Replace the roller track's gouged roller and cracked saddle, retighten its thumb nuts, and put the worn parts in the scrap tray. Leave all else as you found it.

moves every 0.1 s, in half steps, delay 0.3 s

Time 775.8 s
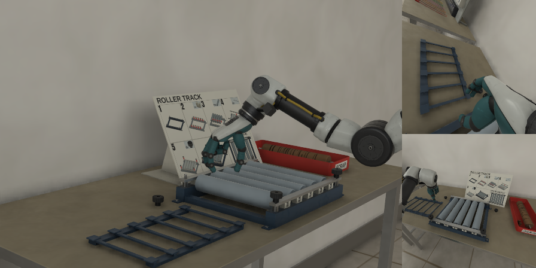C511 R521596635500600500401500486049t515515624i524579625m506579625r490540566l478539559e607567596

B513485510
B522474518
B530465525
B538458530
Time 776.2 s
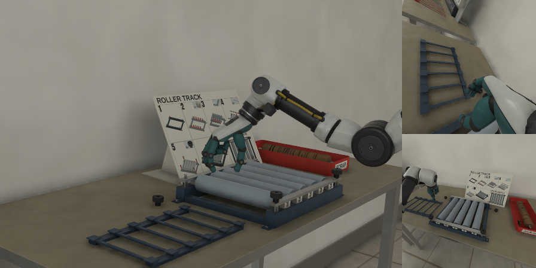C511 R521596635500600500401500485049t515515624i524579625m506579625r490540566l478539559e606567596

B542454533
B543453535
B542454535
B540457532
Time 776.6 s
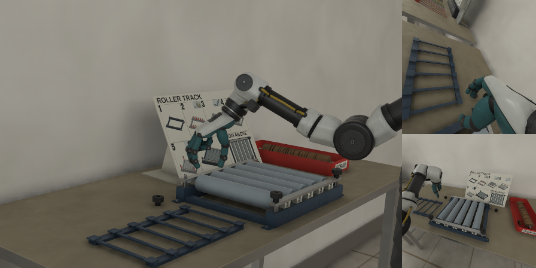C511 R508596644500600500402500479049t515515624i524579625m506579625r490540566l478539559e595567611

R504494493 B534463527
B526470521
B517480515
B508491507
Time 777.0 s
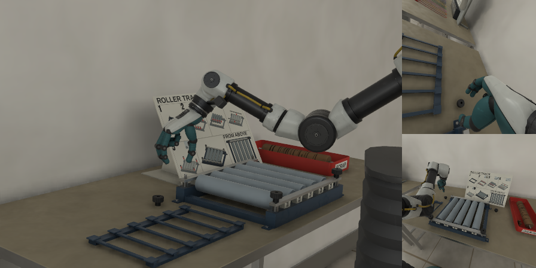C511 R487596655500600500405500469049t515515624i524579625m506579625r490540566l478539559e578567629

hold
hold
hold
hold
